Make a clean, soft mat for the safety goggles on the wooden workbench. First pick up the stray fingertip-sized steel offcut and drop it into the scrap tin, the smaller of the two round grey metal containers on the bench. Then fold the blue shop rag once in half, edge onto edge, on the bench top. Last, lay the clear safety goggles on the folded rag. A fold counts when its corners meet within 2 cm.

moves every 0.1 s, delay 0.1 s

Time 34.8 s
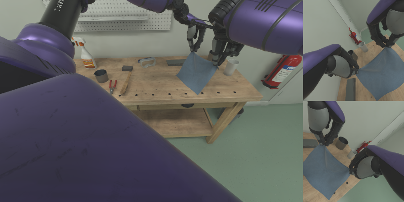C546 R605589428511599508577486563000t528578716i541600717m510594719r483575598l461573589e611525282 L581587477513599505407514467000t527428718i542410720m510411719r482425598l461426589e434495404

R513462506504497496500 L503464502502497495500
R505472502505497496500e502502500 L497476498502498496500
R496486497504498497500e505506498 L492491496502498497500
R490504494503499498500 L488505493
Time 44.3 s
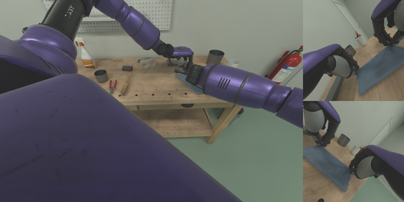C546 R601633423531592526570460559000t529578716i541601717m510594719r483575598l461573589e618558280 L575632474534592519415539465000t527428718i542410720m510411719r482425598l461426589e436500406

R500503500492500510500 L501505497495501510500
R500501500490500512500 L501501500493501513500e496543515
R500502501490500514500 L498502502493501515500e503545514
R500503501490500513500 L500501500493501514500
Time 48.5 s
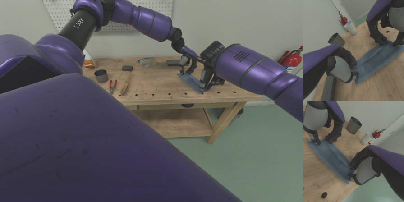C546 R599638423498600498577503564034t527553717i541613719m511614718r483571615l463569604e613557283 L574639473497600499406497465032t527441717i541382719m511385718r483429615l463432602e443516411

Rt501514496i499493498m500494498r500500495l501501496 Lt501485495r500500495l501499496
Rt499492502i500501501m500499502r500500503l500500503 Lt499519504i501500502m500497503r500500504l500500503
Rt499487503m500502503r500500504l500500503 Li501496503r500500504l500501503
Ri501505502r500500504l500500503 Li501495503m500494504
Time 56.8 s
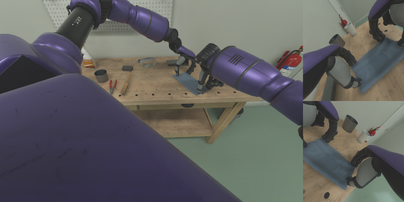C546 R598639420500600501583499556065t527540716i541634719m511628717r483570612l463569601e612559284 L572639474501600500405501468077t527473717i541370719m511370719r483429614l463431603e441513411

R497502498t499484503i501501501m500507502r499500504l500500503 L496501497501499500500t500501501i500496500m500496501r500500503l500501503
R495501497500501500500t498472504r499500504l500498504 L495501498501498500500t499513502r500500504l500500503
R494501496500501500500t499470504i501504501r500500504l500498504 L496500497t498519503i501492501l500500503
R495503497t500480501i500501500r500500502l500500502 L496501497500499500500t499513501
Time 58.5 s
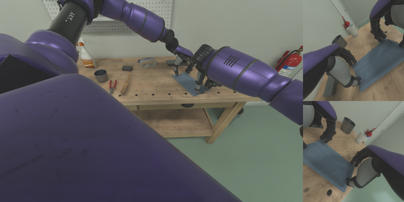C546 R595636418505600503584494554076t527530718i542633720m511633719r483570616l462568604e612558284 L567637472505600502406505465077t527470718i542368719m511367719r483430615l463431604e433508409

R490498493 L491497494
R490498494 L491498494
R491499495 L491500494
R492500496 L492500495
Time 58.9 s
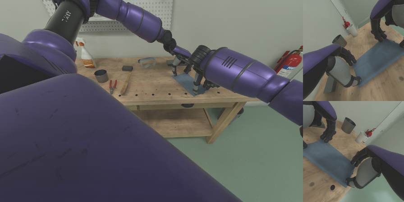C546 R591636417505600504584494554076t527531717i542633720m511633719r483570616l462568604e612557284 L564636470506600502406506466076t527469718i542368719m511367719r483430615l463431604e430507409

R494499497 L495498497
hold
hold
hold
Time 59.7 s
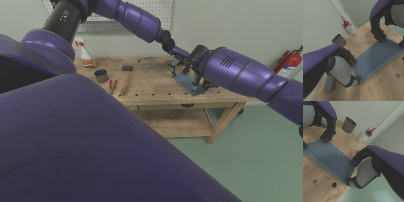C546 R589636415505600503584495554074t527531717i542631720m511631719r483570616l462568604e611557284 L561636469505600502406505466074t527468718i542369719m511369719r483430615l463431604e428506408

R506491503498499502500t499510500i500487500m500488500 L507490501500501503500t500489500i500512500m500512500
R509493507499498503500t500509500i500494500m500489500 L510494503499502504500t500490500i500511500m500511500
R511495507499497503500t500509500i500494499m500495500 L513494503499502503500t499491500i500505500m500505500
R511495507499497503500t500498500i500498500m501500500 L513494502499502503500t499497500i500505500m500504500e534516505
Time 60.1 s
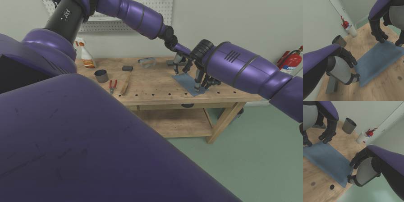C546 R591632417502600501583498555043t526545717i542614720m511615719r483570616l462568604e611556284 L564632470501600500405502467042t527453718i542385719m511385719r483430615l463431604e431507409

R510496507499498503500t500503499i499494499m500497499r500501498l501500499 L514495502500502503500t500501500i499500500m500501500
R510497507499498503500t500502500i500498500m500498500r500501500l501500500 L513496503500502503500t501495498i499504499m500504499r500500499l501500499
R508498506499498503500m500498500 L511497502500502503500t500497500i500501500m501500500r499500500l501500501
R505498503t500503501r500500501 L506498501t500495499i500502500m500502499r500500499l500500499
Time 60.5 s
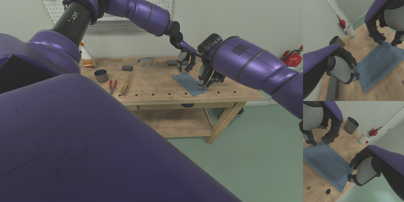C546 R595631421496600496581505559035t526549717i541609719m511611719r483571615l463568604e609554285 L570631471496600498404495471034t526449717i541388719m511389719r483430615l463431603e440509409

Rt500504499i500498499m500498499r500500499 Lt501491498i500504499m500504498r500500495l500499496
Rt501512497i499494499m500494498r500500495l500501496 L498498499t500501500i501500500m500499500r500500501l500500501
Rt500501500i500501500m500500501r500500501l500500501
Rr500500502l500500502 Lt499506502i500497501
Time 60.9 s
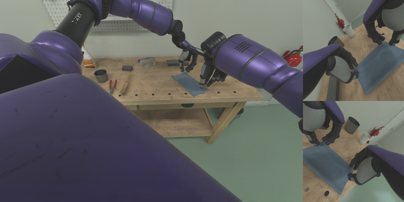C546 R597630422495600496580507560026t527556716i541607718m511609718r483571614l463569603e609554285 L572630472494600498404494472023t527441716i541392718m511392718r483430613l462431601e443509409

Rm500503501 Lm500499501
R500504499m500501500l501500500 L500503500
R501511501 L501510502
R502517502 L502517503
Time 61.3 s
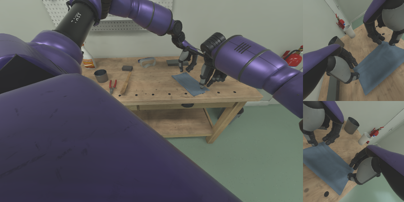C546 R597631422495600497580506559031t526554717i542610719m511611719r483571616l462569604e609554285 L572631472495600498404494472033t526448718i541389719m511389719r483430616l462431604e443509409

R503519502501500499500 L502519503
R501514500 L501514502
R499508498 L500507499
R498505498 L498504499501500499500
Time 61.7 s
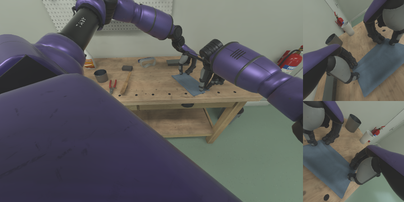C546 R598638423496600497580505560030t526553717i541609719m511610719r483571616l463569604e608558285 L573638474494600498404494472032t526447718i541390719m511389719r483430616l462431604e446515410

Ri500501501m500501500
R499505498
Ri500503501 L498503499
Ri500503501
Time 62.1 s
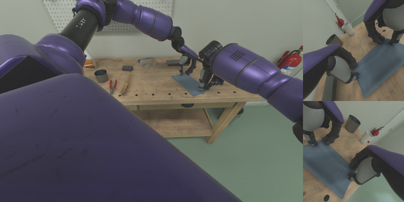C546 R599638424497600498580504559030t526553717i541609719m511610719r483571616l463569604e609558285 L574639474496600498404496472031t526448718i541391719m511390719r483430616l462431604e445516411

Li501497501m500498501
Ri501503502m500501501 L498504499
R499506498 L498505499
Ri501504502m500501501 Li501496502
R499506498 L498506499m500497501
Ri501505501
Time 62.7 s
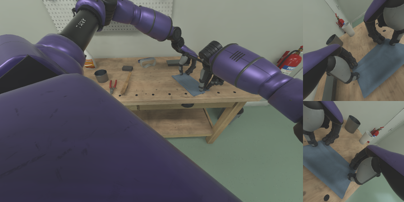C546 R599638424497600499580503560030t526553717i541609720m511611720r483571616l463569604e609558285 L574639474496600499404496472031t526448718i541391719m511389719r483430616l462431604e445516412

R499506499 Li501494501
hold
Ri501505501
Ri501506501 Li501493502
hold
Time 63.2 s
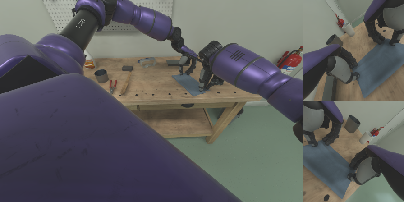C546 R599638424497600498580504559030t526553717i541610719m511611719r483571616l463569604e609558285 L574639474496600499404496472032t526448718i542391719m511389719r483430616l462431604e445516412

Rt500504500i500498501m500495500 Lt500494500i500501501m500503501
Ri500497501 Li500503501m500504501
Rt500504500i500496500m500495500 Lt500494500i500504500m500505500
Rt500504500i500498500m500495500 Lt500495500i500505500m500505500
Ri500500499m500495500 Lt500495500i500505500m500505500
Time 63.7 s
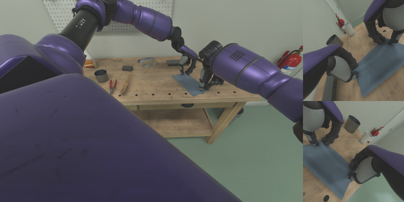C546 R599638424497600499580503559023t527557717i541607720m511606719r483571616l463569604e609558285 L574639474497600499404496472022t526442718i541394720m511393719r483430616l462431604e445516411

Rt500504500i500501500m500495500 Lt500495500i500505500m500505500
Rt499504500m500495500 Lt500495500i500505500m500505500
Ri500503501m500495500 Lt500494500i500505500m500505500
R498506497t500504500m500495500 Lt500494499i500504500m500505500
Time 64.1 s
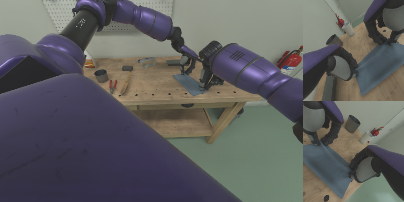C546 R599638424497600498580504559014t527562718i541605719m511599719r483571616l463569604e609558285 L574639474496600498404496472009t526436718i541401719m511400719r483430616l462431604e445516411

Rt500504500m500495500 Lt500494499i500504500m500505500
Rt500504500m500495500 Lt500494499i500504500m500505500
Rt500504500m499500500 Lt500496500i500504500m500505500
Rt500504500 Lt500496500i500504500m500505500
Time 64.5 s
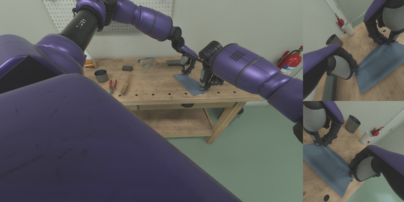C546 R599639424497600498580504560007t526567718i541605718m512595719r483571616l463569604e609558285 L574639474496600498404496472000t526430718i541407719m511407719r483430616l462431604e445516411

Rt500504500m500501500 L496507499t500497500i500505500m500501500
Rt500504500 Lt500493498i499503499m500503498r500500499l501500499
Rt500504500 L496507499t501483494i498507497m499508496r500499495l501499496
Rt500504500 Lt502474490i497511495m499513494r500500495l501499495
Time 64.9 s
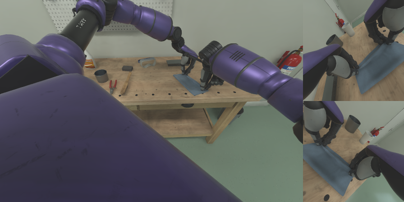C546 R599639424497600498580504560003t527571718i541606719m511595719r483571616l463569604e609558285 L574639474496600499404496472000t526430719i542409720m511408720r483430616l463431604e445516411

Rt500504500 Lt503472490i497513495m499514494r500500495l501499496
Rt500505498i500499500m500497499r500500499l500500499 Lr500500495l501499496
Rt501514495i500494499m499492497r500500495l500501496 Lr500499495l501499496
Rt502523491i499490498m499488495r500500495l501501495 Lr500499495l501499496
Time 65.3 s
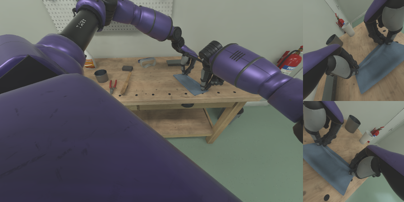C546 R599638424496600498580504560001t527574718i541606719m511596719r483571615l463568604e609558285 L574639474496600498404496472000t526429718i542410719m512408720r483430609l463430598e445516411

Rt502523491i499492498m499488495r500500495l501501496 Lr500499495l500499496
R498506498r500500495l501501496 Lr499499495l500499496
Ri499496498m499488495r500501495l501501496 Lr499499495l500499496
Rr500501495l501501496 Lr499498496l500499497
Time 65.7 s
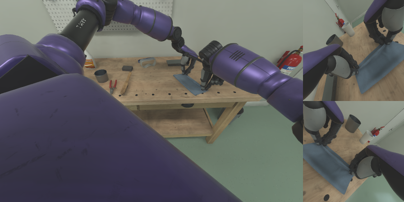C546 R599639424496600498580504560000t528577717i541600717m511595719r483570609l463570598e608558285 L574639474496600499404496472000t526429718i542410719m512408720r483429602l463428593e445516411

Rr499501495l500501496 Ll500499498
R499506498r499501495l500501496 Lr500497498
Rr499501496l500501496
Rr500502497l500501497
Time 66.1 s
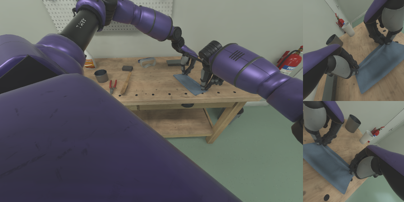C546 R599639424497600497580504560000t528577717i541600717m511595719r483571602l462572592e608558286 L574639474496600499404496472000t526429718i542410719m512408720r482427599l462427589e445516411

Rr500502498l500501498 Lr499499499
Rr499503498
hold
Rr499502499
hold
R498504498 L496506498
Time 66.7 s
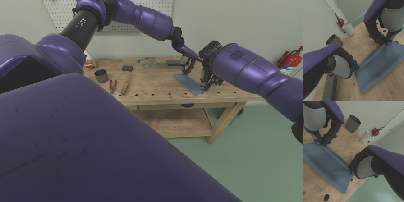C546 R599639424497600497580504560000t528577717i541600717m511595718r482575598l461573589e608558286 L574639474496600499404496472000t526429718i542410719m512408720r482425598l461427589e445516411

R496499497 L494501497
R494493496500500500500 L492494496500500500500
R491485496 L490486495
R490478495501500499500 L489478493501500499500
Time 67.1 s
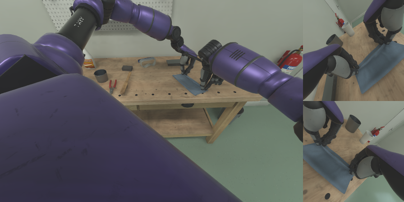C546 R597637423497600498580504560000t528577717i540600717m511594719r482575598l461573589e608557285 L572638473496600499404496472000t526429718i542409720m512408720r482425598l461427589e443514410

R488475493 L488474492
R486477491 L486476492
R487481493 L487480493
R489485495 L489485495
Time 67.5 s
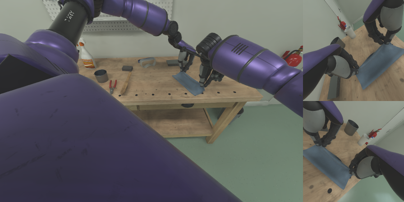C546 R592627421498600500580502559000t528577717i540600717m511594719r482575598l461573589e611553284 L567628470498600500404498472000t526429718i542409720m512408720r482425598l461427589e435507409

R494492496 L494492497
hold
hold
hold
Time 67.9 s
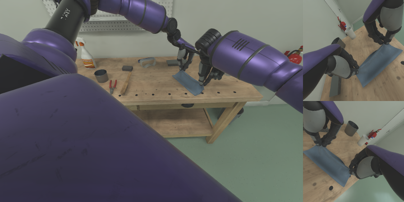C546 R590625420498600498580503559000t528577717i541600717m511595719r482575598l461573589e610550285 L565625469497600500404497472000t526429718i542409720m512408720r482425598l461427589e432505408

L498498499
hold
hold
hold
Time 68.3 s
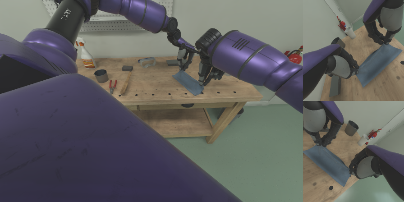C546 R590625420497600498580503560000t528578717i541600717m511595719r482575598l461573589e610550285 L565625469497600499404497472000t526429718i542409720m512408720r482425598l461427589e433505408

hold
hold
hold
hold
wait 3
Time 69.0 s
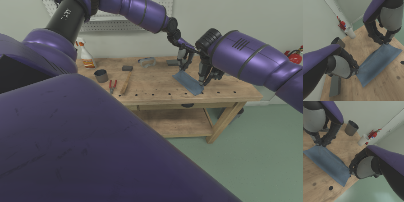C546 R590625420497600498580503560000t528578717i541600717m511595719r482575598l461573589e610550285 L565625469497600499404497472000t526429718i542409720m512408720r482425598l461427589e433505408

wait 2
R505505501502500497500 L504503502501500496500
R510510503505500494500 L510508505502500492500
R513515505506500492500 L512514508502500491500
R514516505505500493500 L513515508502500491500
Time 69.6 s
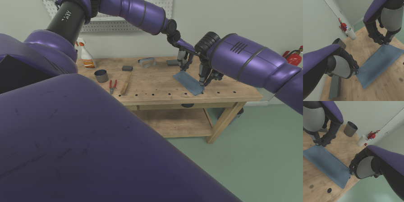C546 R593627421502600502580498560000t528578716i541600717m511595719r482575598l461573589e611552284 L568627471502600500404502472000t526429718i542410720m512408720r482425598l461427589e432509410

R510515503 L510514505501499495500
R506513502499500502500 L506513502500499500500
R504512500497500504500 L505510500500500503500
R503510499497500504500 L503509500500500505500
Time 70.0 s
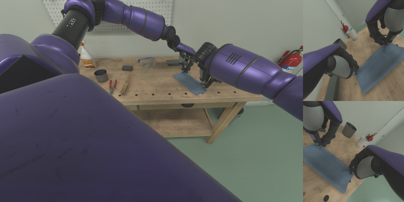C546 R598634423507600505580492560000t528578716i541600717m511595719r482575598l461573589e612555284 L573634474507600501404507472000t526429718i542410720m512408720r482425598l461427589e434516412

R499505499499500503500 L500506500
hold
R499498498 L498497499
hold
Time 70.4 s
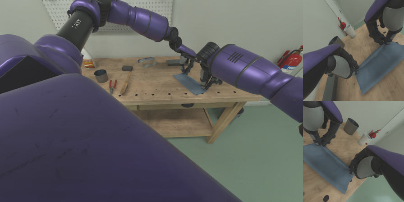C546 R598637423502600502580498560000t528578716i541600717m511595719r482575598l461573589e610556284 L573637474502600500404502472000t526429718i542410720m512408720r482425598l461427589e438517412

hold
hold
Lt502473490i497512495r500499500
Rt500510495i500498499m499494496r500499503l501499503 Lt502483493i498505497m499506495r500501503l501501503
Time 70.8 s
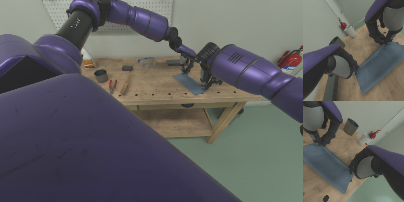C546 R599637423502600502580497560000t528578716i541600717m511595719r482575598l461573589e611556284 L573637474503600501404503472000t526429718i542410720m512408720r482425598l461427589e438516412

Rt499491499i500504501m500506499r500499507l501498506 Lt500502497i499490500m499492498r500503511l501502504
Rt498479501i501508502m500514500r501494512l502495510 Lt500515500i500482502m499484500r500503509l502504512
Rt497476502i501508502m500515501r500497512l501497511 Lt500519501i500483500m500483501r500502512l501503510
Rt499485502m500509501 Lm500490501r500501509
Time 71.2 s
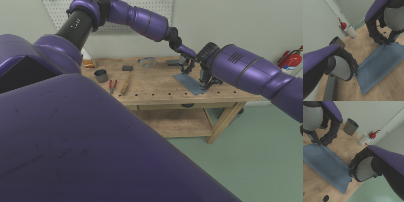C546 R599637423502600502580497560016t527563716i541606719m511605718r483570609l462569598e611556284 L573637474503600501404503472015t526437717i542396720m511396719r483428608l463431599e438516412

Rm500502501r500500504l501500503 Lt500504500i500497499r500501505l500500503
Rr500500502l501500502 Lr500500502l501500502
Rt500501500
Rr500500501 Li500501500
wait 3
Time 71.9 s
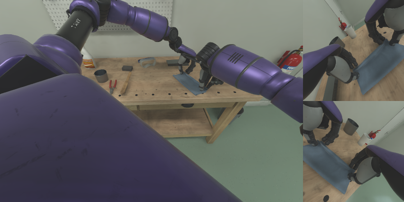C546 R599637423502600502580497560028t526555718i542609719m511609720r483570616l463568604e611556284 L573637474503600501404503472029t526446717i542391719m511390719r483429616l463431604e438516412

hold
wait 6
R500500499499500501500 L499500499499500503500
R501500499 L500501500498500506500e535509500
R502500499498500502500 L502502500498500508500
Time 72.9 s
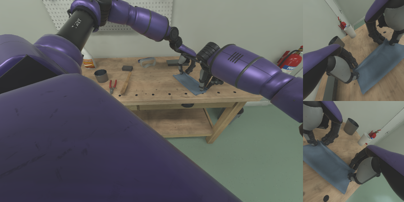C546 R599637424501600501580498560028t526555718i542609719m511609720r483570616l463568604e611556284 L573637474500600499404500472029t526445717i542391719m511390719r483429616l463431604e439516412

R502500498 L503501500499500507500
L500500499500500505500
hold
R499499499500500500500
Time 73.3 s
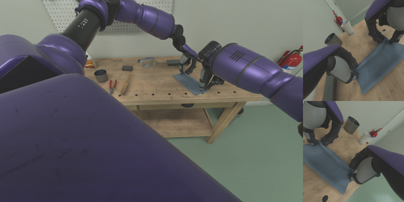C546 R599637423500600500580501560028t526555718i542609719m511609720r483570616l463568604e610556284 L573638474491600496404491472029t526445717i542391719m511390719r483429616l463431604e448515411

hold
hold
hold
R499498498 Li500499501
